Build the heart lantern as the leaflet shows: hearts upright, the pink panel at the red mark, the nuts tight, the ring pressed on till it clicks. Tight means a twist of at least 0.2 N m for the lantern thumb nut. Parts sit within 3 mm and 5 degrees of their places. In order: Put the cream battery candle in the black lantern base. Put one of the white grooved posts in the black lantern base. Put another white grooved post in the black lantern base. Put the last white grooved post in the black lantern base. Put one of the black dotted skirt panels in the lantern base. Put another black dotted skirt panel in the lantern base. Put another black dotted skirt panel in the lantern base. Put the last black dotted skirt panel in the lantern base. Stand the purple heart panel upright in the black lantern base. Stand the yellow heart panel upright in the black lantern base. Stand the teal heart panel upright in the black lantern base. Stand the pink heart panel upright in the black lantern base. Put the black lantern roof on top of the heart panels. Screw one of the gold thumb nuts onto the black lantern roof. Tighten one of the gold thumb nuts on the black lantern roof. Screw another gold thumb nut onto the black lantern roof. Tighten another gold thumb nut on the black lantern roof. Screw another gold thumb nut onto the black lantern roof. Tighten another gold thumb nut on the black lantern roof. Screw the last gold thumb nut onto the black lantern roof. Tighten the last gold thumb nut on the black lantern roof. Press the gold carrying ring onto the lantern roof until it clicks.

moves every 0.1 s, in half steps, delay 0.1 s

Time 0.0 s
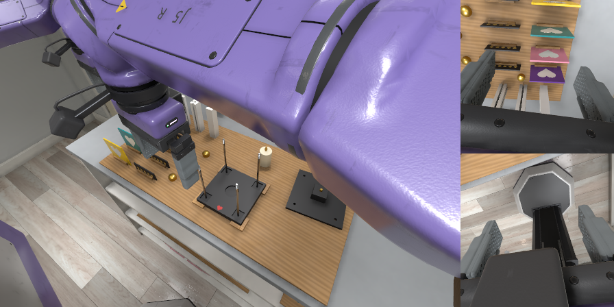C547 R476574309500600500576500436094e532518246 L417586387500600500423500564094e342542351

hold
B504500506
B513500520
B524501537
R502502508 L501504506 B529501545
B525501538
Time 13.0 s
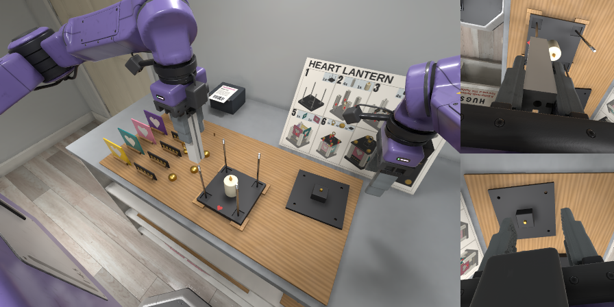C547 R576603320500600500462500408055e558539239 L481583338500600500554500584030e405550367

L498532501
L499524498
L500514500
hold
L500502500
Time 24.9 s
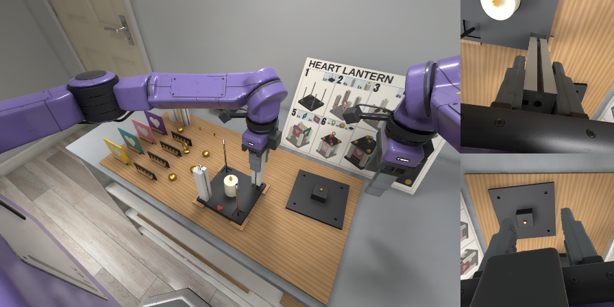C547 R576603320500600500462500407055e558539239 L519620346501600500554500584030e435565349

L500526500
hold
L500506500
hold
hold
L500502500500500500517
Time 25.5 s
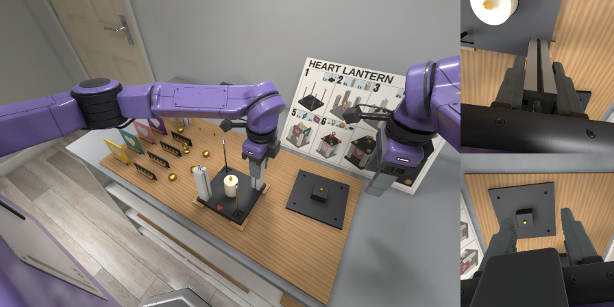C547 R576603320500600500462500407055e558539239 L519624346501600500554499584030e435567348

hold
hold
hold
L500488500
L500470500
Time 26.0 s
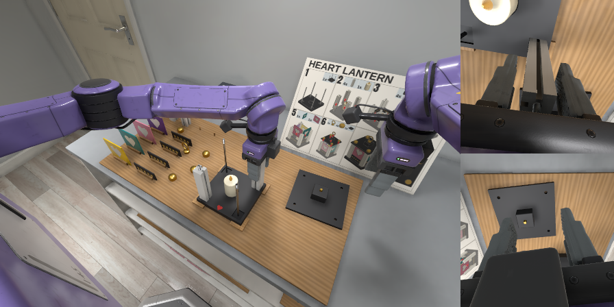C547 R576603320500600500462500407055e558539239 L519625346501600500554499584047e435567348

L498442501
L498414501
L491400510
L478400527
L456422555500500500504
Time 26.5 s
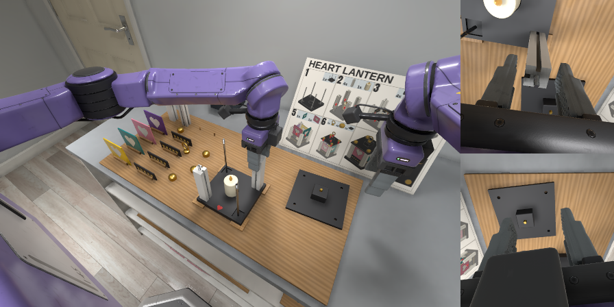C547 R576603320500600500462500407055e558539239 L518610347501600501554499584047e433558351

Re500500500 L438452580e441482549
L424480601
L416496608499500503497
L414500608
L415502606
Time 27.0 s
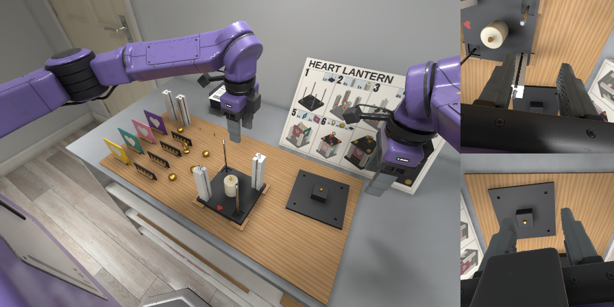C547 R576603320500600500462500407055e558539239 L506602362501600500554499584048e422556360

L417506605
L417510605
L416512608
L416514608
L416514608
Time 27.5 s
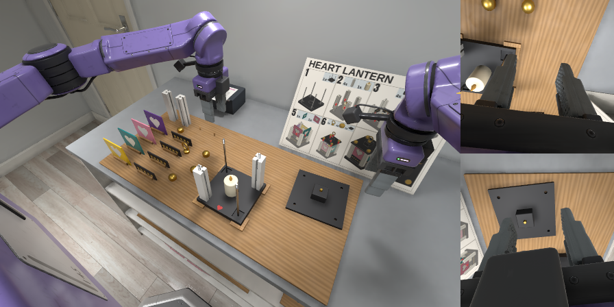C547 R576603320500600500462500407055e558539239 L488603385501600500554500584048e406555367

L417512605
L417512605
L415512606
L416514608
L416512608
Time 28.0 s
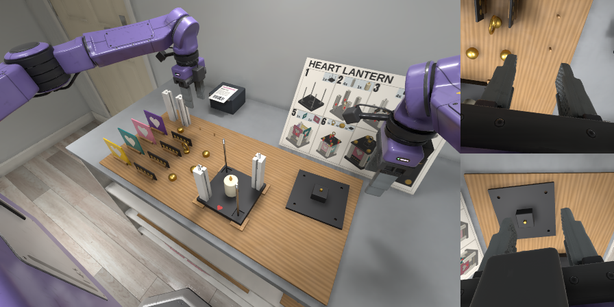C547 R576603320500600500462500407055e558539239 L468606410500600500554500584048e394555370

L427510595
L440508575
L460506549
L479502525
hold
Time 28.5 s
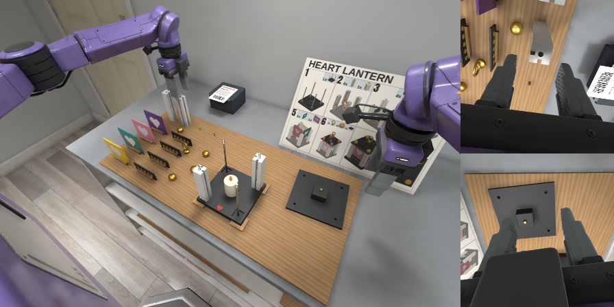C547 R576603320500600500462500407055e558539239 L454608427500600500554500584048e392555370

hold
hold
hold
hold
L502514499
L502532499
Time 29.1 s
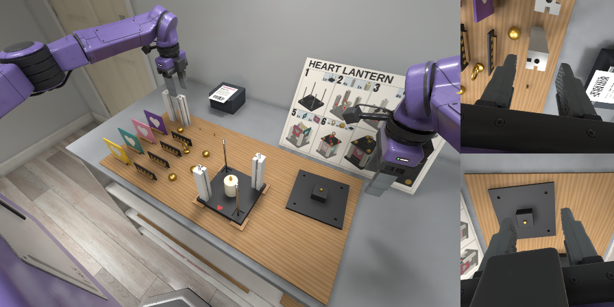C547 R576603320500600500462500407055e558539239 L454608427500600500554500584048e392555370

L502554499
L500566500
L500572500500498500500
L500570500
L500556500
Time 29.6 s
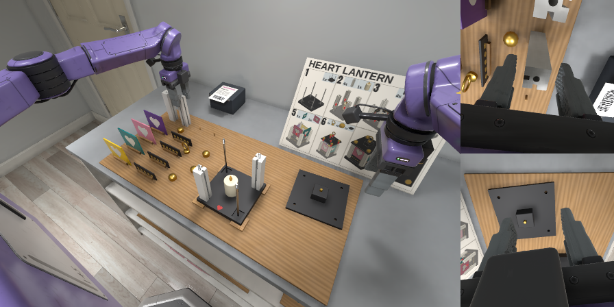C547 R576603320500600500462500407055e558539239 L454622427500600500554500584048e394561369

L500540500
L500522500
hold
hold
L500500500500500500460
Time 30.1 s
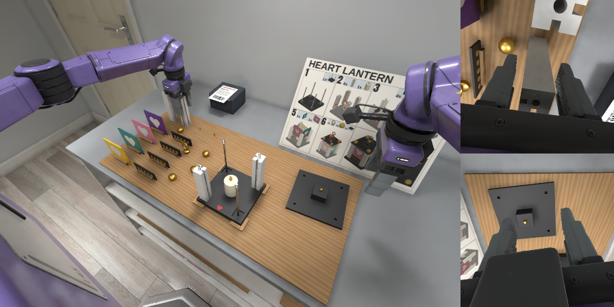C547 R576603320500600500462500407055e558539239 L454627427500600500554500584048e394564369

L500500500500500500460
L500502500500500500460
L500502500500500500490
L500502500500500500490
L500500500500500500490
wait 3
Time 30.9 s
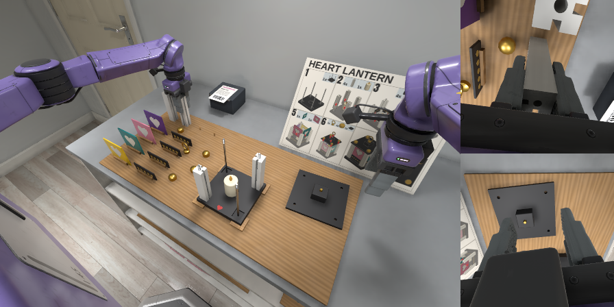C547 R576603320500600500462500407055e558539239 L454627427500600500554500584030e394564369

hold
L500482500
L501462497
L510432486
L520416467e482468504
L534414441e482470504
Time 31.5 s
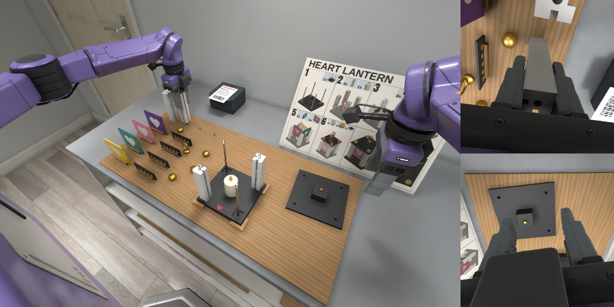C547 R576603320500600500462500407055e558539239 L455620426500600500554500584030e393561369

L547422421
L555432407
L560438403
R500500500 L561442401
L561442399
